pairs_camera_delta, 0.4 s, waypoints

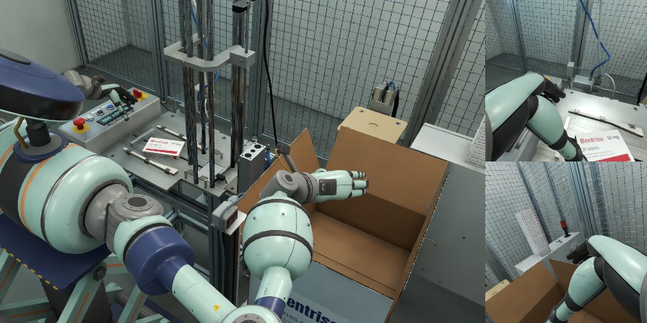R 219 37 985, 24 -3 97, 97 1 -24, 96, tips 15 -12 123, 21 106 124, 4 106 125, -13 107 122. L -393 -185 1473, 57 66 49, -3 62 -79, 96, tips 15 12 123, 21 -106 124, 4 -106 125, -13 -107 122. Camera 1206, 3 -78 -63

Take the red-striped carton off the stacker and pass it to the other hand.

R: position x=-38 y=-27 z=+29 rotation rx=+0.8 ry=-10.7 rz=-17.1 index index_x=+0 index_y=+0 index_z=+0 ring ring_x=+0 ring_y=+0 ring_z=+0 | L: position x=+51 y=+70 z=+53 rotation rx=+5.2 ry=+3.9 rz=+7.5
